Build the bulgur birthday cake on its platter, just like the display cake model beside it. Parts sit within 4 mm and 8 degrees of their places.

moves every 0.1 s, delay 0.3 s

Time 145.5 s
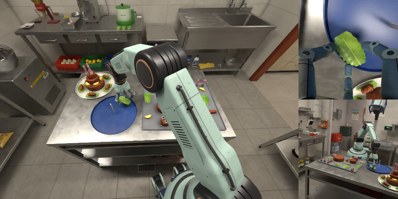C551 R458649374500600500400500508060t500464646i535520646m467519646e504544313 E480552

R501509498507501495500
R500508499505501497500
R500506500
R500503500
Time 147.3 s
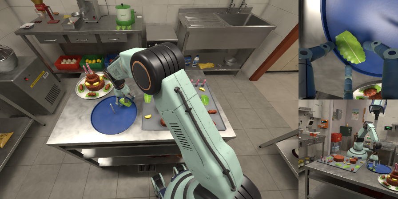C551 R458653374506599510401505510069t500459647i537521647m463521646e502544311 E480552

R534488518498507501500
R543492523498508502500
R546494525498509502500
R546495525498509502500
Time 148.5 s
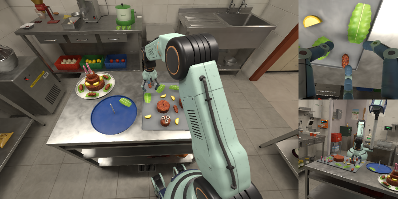C551 R504644398502600502408501539069t500458647i537521647m463521646e526544322 E480552

R516510508500503500500
R507506503
hold
R500500500
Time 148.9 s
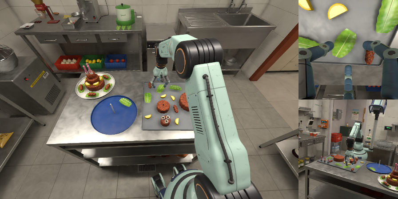C551 R518647405500600499412500547069t500458647i537521647m463521646e531549327 E480552

hold
R500502500t500497500i502502500m498501500
R499507499
R498512499
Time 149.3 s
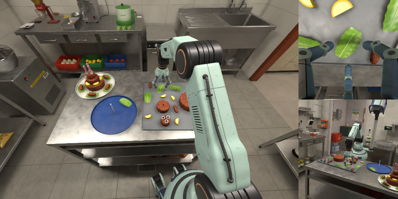C551 R519648405500600500412500547069t500458647i537521647m463521646e531549327 E480552

R498514500
R499513501
R499510500
R499507499
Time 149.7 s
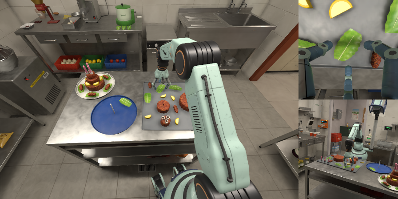C551 R518653405500600500412500547073t500455647i539523647m462522646e531551328 E480552

hold
R500501500
hold
Ri501500500
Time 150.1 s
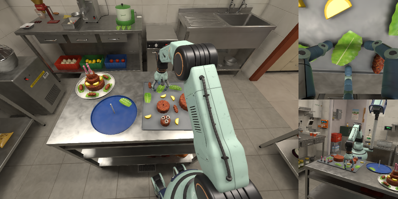C551 R518655405500600500412500547073t500455647i539523646m462522646e531552329 E480552

Rt500506500i495497500m505497500
Rt500512500i490494500m510494500
Rt500512500m510494500
Rt500512500i490494500m510494500
Rt500502499i498498499m503498499
Rt500503498i496497498m504497498
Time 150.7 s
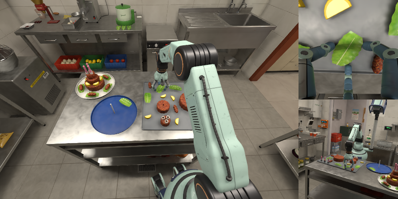C551 R518655405500600500412500547060t500463647i534520647m467520647e531552329 E480552

Rm504497498
Ri496497499
hold
hold
R500499500
